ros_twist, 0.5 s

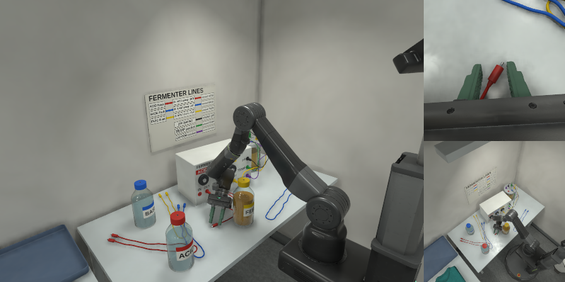R 498 135 786, -29 61 -74, 90 43 0, 34. Base. Camera -233 806 1537, 70 -63 -33, -68 -73 -3

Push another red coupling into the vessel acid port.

twist: {linear: {x: -0.001, y: 0.001, z: -0.014}, angular: {x: 0.00, y: 0.00, z: 0.00}}
gripper: {position: 0.034}
cmd_vel: {linear: {x: 0.000, y: 0.000}, angular: {z: 0.000}}
